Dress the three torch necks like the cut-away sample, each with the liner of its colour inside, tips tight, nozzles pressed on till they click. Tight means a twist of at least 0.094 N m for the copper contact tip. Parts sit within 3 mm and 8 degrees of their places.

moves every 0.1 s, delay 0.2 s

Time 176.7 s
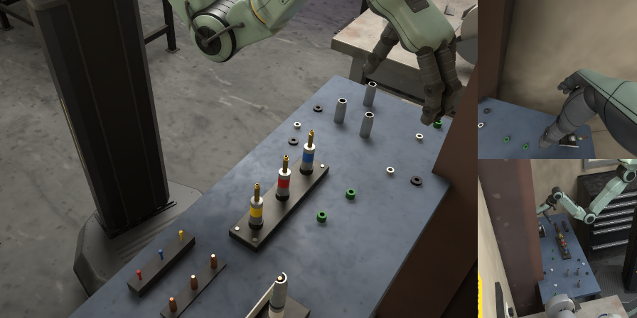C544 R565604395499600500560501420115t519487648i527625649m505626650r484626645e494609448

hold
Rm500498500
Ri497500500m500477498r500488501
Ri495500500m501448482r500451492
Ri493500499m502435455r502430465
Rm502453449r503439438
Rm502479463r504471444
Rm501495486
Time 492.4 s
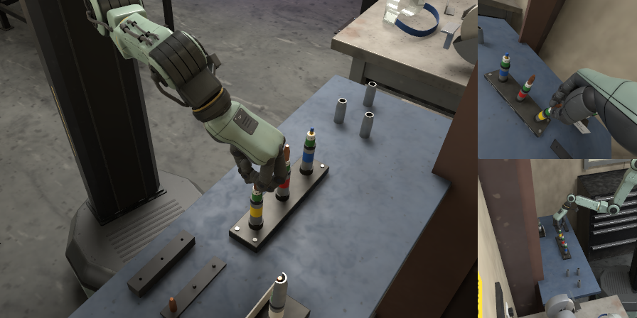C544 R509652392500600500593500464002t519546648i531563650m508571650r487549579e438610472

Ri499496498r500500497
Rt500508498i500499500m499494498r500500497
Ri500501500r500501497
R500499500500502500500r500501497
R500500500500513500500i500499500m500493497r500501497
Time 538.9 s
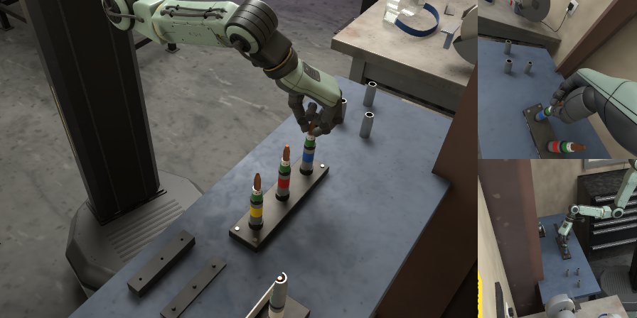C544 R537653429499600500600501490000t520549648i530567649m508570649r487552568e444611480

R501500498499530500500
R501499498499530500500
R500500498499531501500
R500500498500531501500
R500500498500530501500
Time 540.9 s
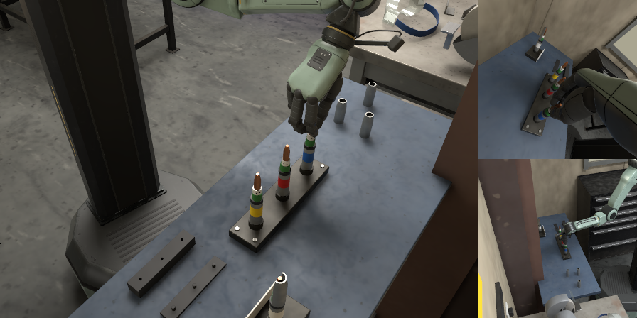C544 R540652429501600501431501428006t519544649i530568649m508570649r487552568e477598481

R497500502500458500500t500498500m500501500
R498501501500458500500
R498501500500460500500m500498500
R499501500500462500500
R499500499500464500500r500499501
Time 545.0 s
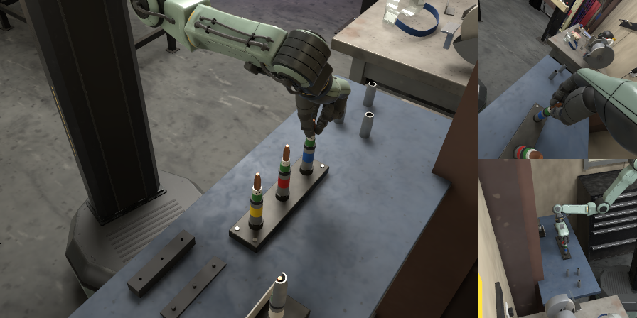C544 R538653427499600499564501577000t519546648i531566650m507564649r487548572e462599461

R500500502499540500500i498492497r500501498
R500499502500538500500
R500499502500535499500
R500499502499533499500t504512497m500496499r500502499
R501499502499532500500
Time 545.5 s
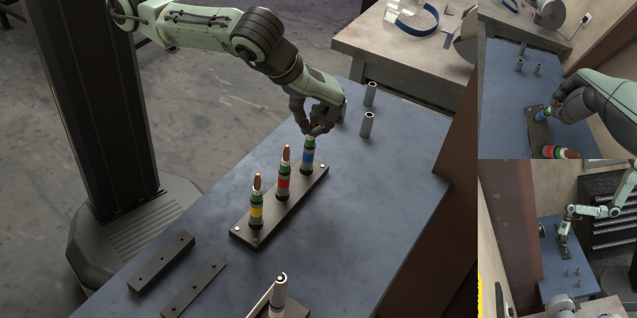C544 R538653428499600500600501510000t518547648i531566649m507563649r487550568e447610477

R501499501499532500500
R501499501499531500500
R501499501499530500500
R501500501499530500500
R501500501499531500500
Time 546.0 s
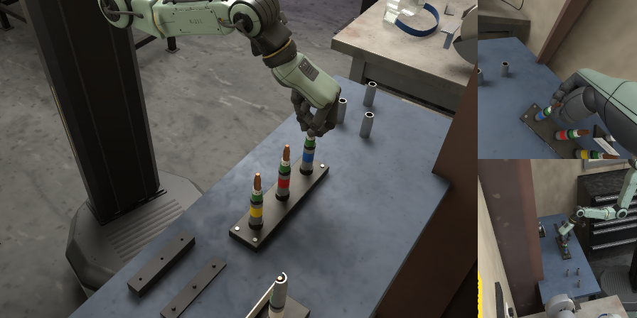C544 R538653429499600501587501451000t519547648i531567650m508563649r487552567e441613487

R502499501499531501500
R502500500500532501500
R501500500500533500500
R501499500499533501500
R502500500499536501500
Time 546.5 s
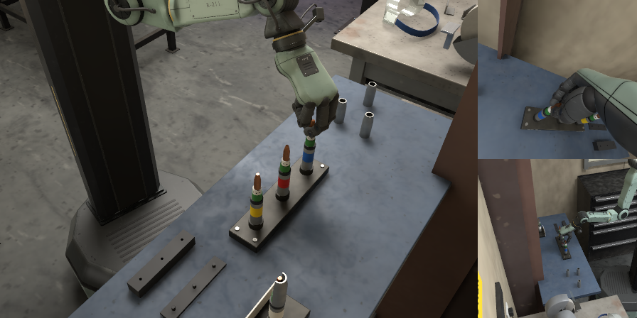C544 R538653429500600501545501411000t519547648i531567650m508563649r487552567e444613489

R502500499500538501500
R501500499500540501500
R501500499500542501500
R501500498500542501500t503510496i499493498m500499499
R501499498501535501500t501504499i499497499m500499500
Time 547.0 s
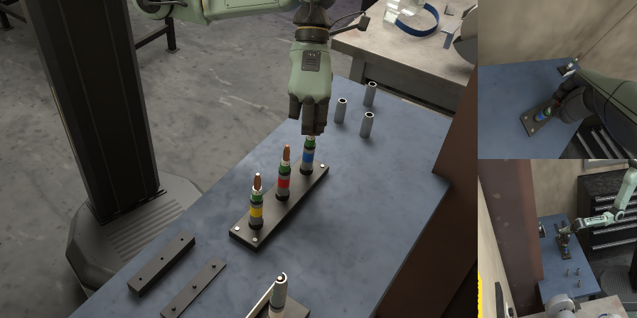C544 R539653429501600501477501403000t519547649i531567650m508562649r487552567e461607487

R500499499501525501500t501500500i500501500m500501500
R499499498500513501500t501499500
R499499498500502501500i500502500
R499499499501485500500t501500500i500502500m500501500
R499500500501468500500t501499500i500503500m500503500
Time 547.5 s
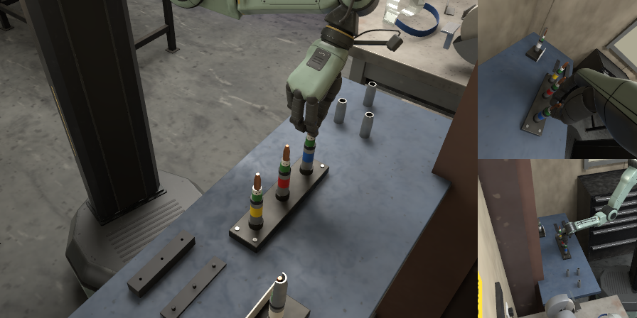C544 R539653429501600500429500430002t518544649i531567650m507564649r487552567e476599482

R499500500500460500500t502496500i500506500m500509500r500499503
R499500500499458500500t502495499m500511500r500499506
R498500501500458500500i500503500r500499506
R498500501500460499500t500499500i500499500m501502501r500499506
R499500500500462499500i500499500r500498505
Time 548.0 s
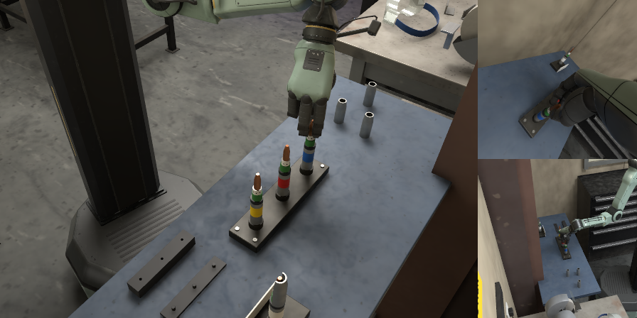C544 R539652429499600501477501403013t519540649i531573650m507571649r487551570e461607487

R499501500500465499500r500498505
R499501500500467499500m500499500
R499501499500468499500r500499502
R499500499500469499500
R500500500500470499500
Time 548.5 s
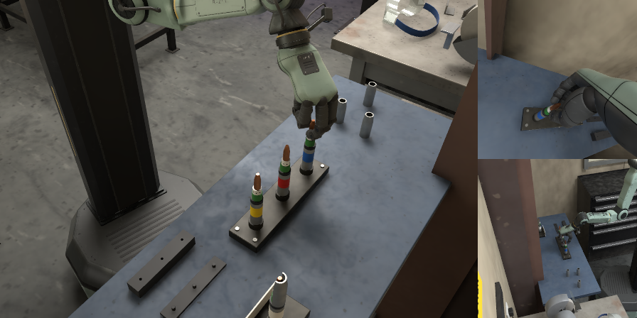C544 R538652429499600500546501411015t520539649i531573650m508573650r487549579e445613489

R500501500501470500500
R499501499501470500500
R500500498501469499500
R500501499501469499500
R500500499501469500500
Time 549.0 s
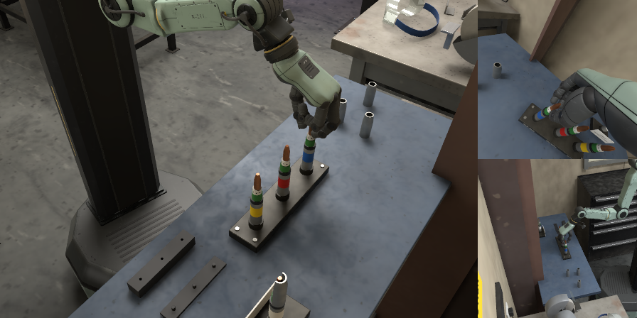C544 R538652429499600499587501451015t520539649i531573650m508573650r487548579e441613487

R500500499501468500500
R500500499501466500500
R500500499501464500500
R500500499501462501500
R500500498501460501500
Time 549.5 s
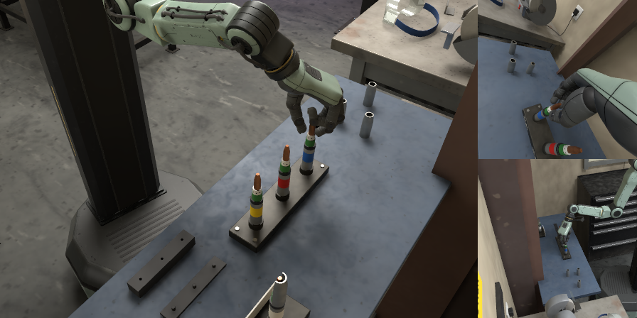C544 R538652428500600499599500511015t520539649i531573650m508573650r487548579e446610478

R501500499501458501500
R501500499501457501500
R500499499501460501500t500502500i500498500m500498500
R500498500501468501500t500505500i500496500m500495500
R500499500501478501500i500496500m500495500
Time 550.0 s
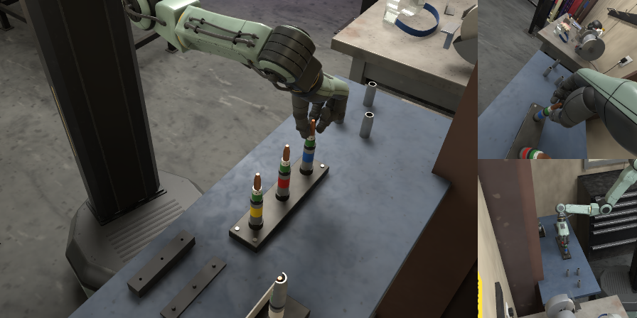C544 R538653427501600498564501577015t520539649i531573650m508573650r487548579e461600461

Rt500505500i500495500m500499500
R499499500500498501500t500505500i500495500
Ri499500500
hold
Rt500504498i499497499m500496498
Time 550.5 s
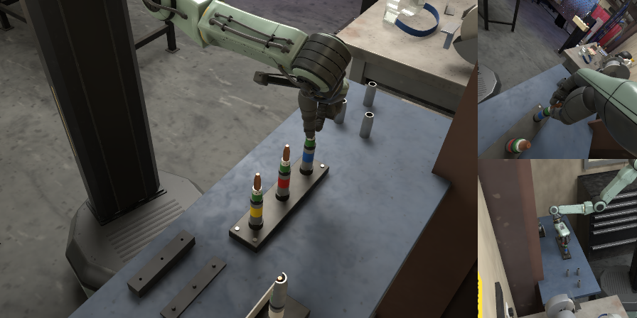C544 R538652427500600499534501594005t520545649i531568650m508570650r487548579e470592455

Rt501508497i499493498m500493497r500500497
R499500501500513500500t501510496i499491497r500500496
R499500501500530500500i499493498
R499499501500540500500t501511496m499494497r500500496
R498500501500543499500t503513496m499492497
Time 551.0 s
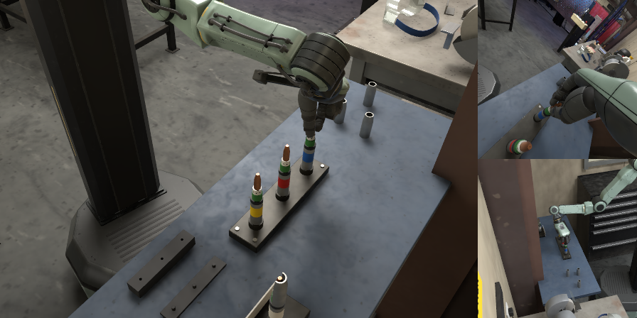C544 R538653427500600499541501591002t519547648i531566650m509570650r487548577e468594456

R499500501500543499500t504514495i498495498m499491496r500500497
R500499501500541500500t504514495i498494497r500501497
R501499501499539500500r500501497
R501499500499537499500r500501497
R501499500499535499500
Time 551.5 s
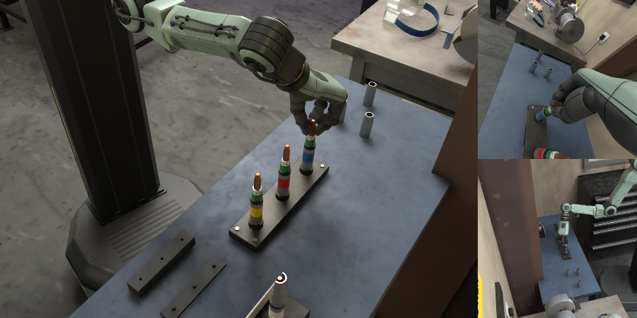C544 R537652428499600500593501536000t517549648i531564649m508570650r487548572e451607471

R501499499499533500500i499496499r500501498
R501498499499532500500t505511497i499498500
R501499499499531500500t505513496i499498500m500490496r500502499
R501499498500530500500i499497499m500491497r500502499
R501499498500530500500
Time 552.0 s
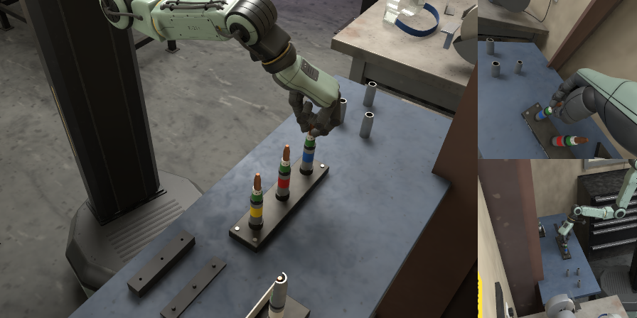C544 R537652429499600500596501472000t516549647i531562648m508570650r487550568e442613485

R501499497499531500500
R501499497499531500500
R501499497500531500500
R501500497500532501500t507514495i500503501m499490495
R501501497500533501500i500501501m499491496
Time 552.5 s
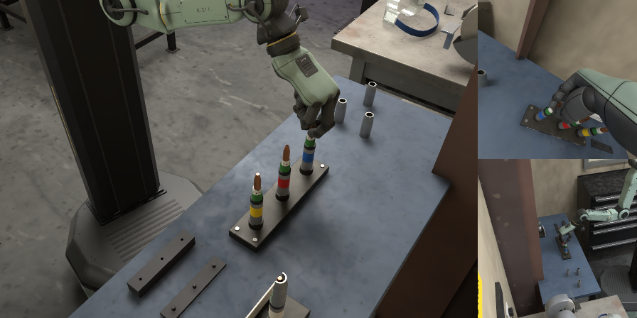C544 R538652430500600500565500424000t514549647i530558647m509570651r487552567e441613490

R501501497500535501500
R501501497500537501500
R500501496500539501500
R500501496501541501500
R500500496501542502500
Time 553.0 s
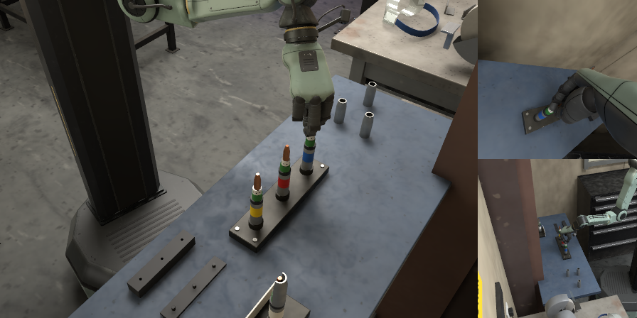C544 R539652430501600500507500400000t512551647i529553645m508568650r487552567e452611489

R500500495501543502500
R499500495500534501500
R498499495500516501500
hold
R497499495501501501500
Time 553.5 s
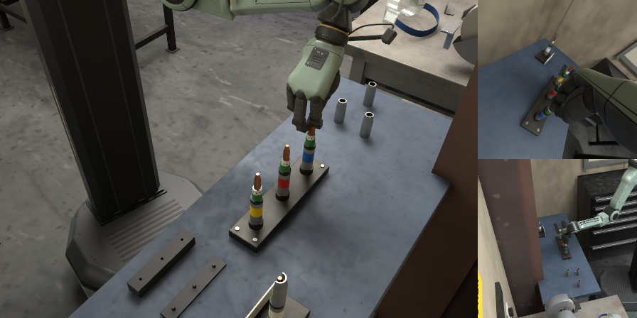C544 R540653430501600500438501421000t511553646i528550644m508565649r487552567e473601483

hold
Rt509509498i502509504m500496498r500499501
Rt509499500i503513504m500503500r500498505
Rt508489502i502515504m501509501r500499506
Rt507486503i503518505m501510502r500497509
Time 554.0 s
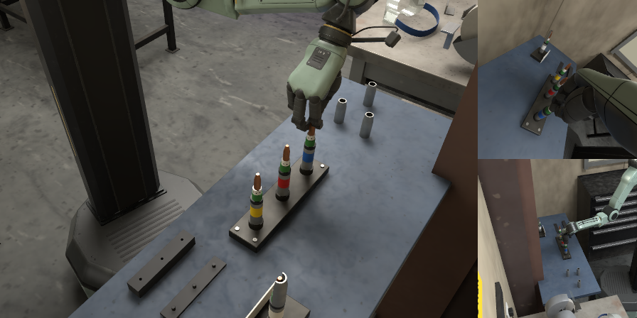C544 R540652430501600500435501424000t511553646i528550644m507563648r487552568e474600483

R496500495t506487503i503520506m501510502r500498508
Rt505492502i503523507m501510503
Rt502498500i503528507m501510502
Ri503532508m502508502
Ri502528505m501502500
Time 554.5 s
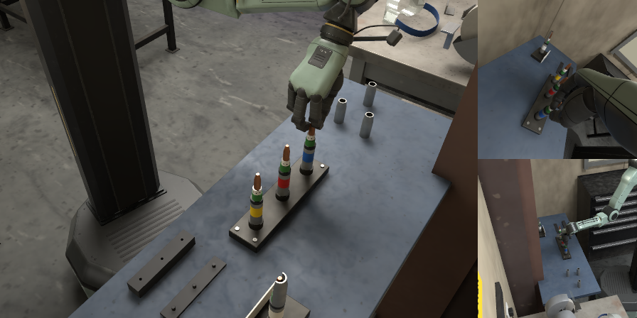C544 R541652430501600500435501424007t519538649i528556644m507572649r487548579e475600483

Ri500500501m500497500
R500500503500490500500i499489498m499495499
R501501503500473500500i499486498
R499501502500461500500
R497500500500458500500
